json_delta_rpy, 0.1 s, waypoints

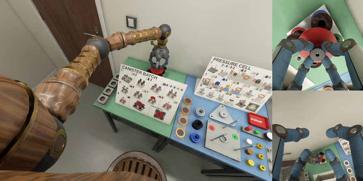R 744 -255 1682, 77 0 -64, -63 -19 -75, 60, tips 0 -40 179, 39 0 178, 0 40 179, -39 0 179. L 833 77 971, 1 0 -100, 100 2 1, 32, tips 0 25 179, 26 0 179, 0 -26 178, -25 0 178. Base. Camera 108 20 1641, 54 18 -82, 31 -95 0

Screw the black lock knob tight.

{"right": {"rotation": {"roll": -0.1, "pitch": 0.4, "yaw": 0.0}, "index": {"index_x": 0.1, "index_y": 0.0, "index_z": -0.1}, "middle": {"middle_x": 0.0, "middle_y": 0.1, "middle_z": 0.0}, "ring": {"ring_x": -0.1, "ring_y": 0.0, "ring_z": 0.0}}, "left": {"position": {"x": -0.8, "y": 1.2, "z": -0.8}, "rotation": {"roll": 0.1, "pitch": 0.1, "yaw": -31.6}, "grip": 0.18, "thumb": {"thumb_x": 0.0, "thumb_y": 1.4, "thumb_z": 0.1}, "index": {"index_x": 1.1, "index_y": 0.0, "index_z": 0.1}, "middle": {"middle_x": 0.3, "middle_y": -2.6, "middle_z": 0.2}, "ring": {"ring_x": -1.2, "ring_y": 0.2, "ring_z": 0.1}}, "base": {"forward": 0.6, "left": 0.2, "turn_left": 0.1}}
